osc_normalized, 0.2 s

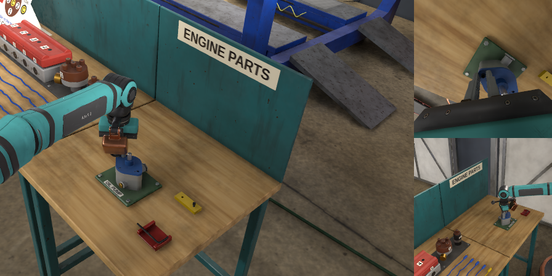R 492 426 95, 0 -1 -100, 94 -35 0, 16. Camera 267 -564 930, 37 71 -60, 91 -39 11

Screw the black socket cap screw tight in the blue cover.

[0.005, -0.001, 0.001, -0.001, 0.002, 0.628, 0.72]
